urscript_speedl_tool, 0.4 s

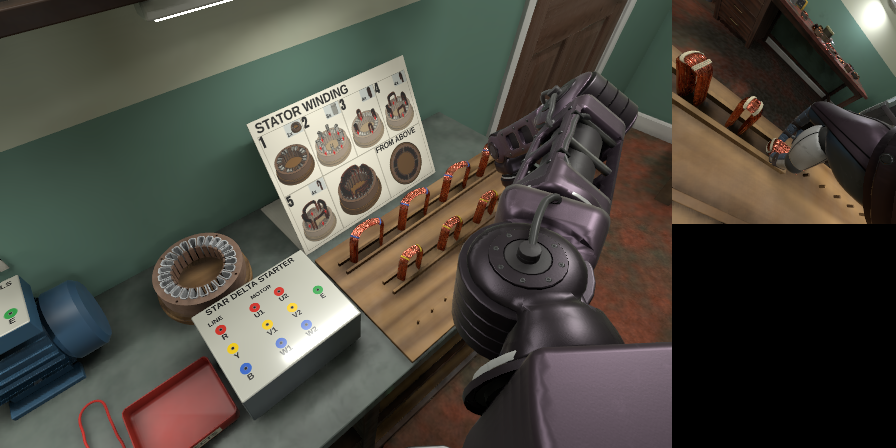R 387 643 551, 0 100 0, 59 0 -81, 8, tips 13 25 105, 13 55 105, 5 37 62, -9 33 55, -18 33 50. Base. Camera 674, -3 74 67, 100 4 0

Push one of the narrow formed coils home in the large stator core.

speedl(in_tool([0.000, 0.000, 0.000, 0.00, 0.00, 0.00]), a=5)
rq_move(255)
set_thumb([0.000, 0.009, -0.003])
set_index([0.000, -0.007, -0.003])
set_middle([0.000, 0.000, -0.003])
set_ring([0.000, 0.000, 0.000])
set_little([0.000, 0.000, 0.000])
set_base([0.000, 0.000, 0.000])
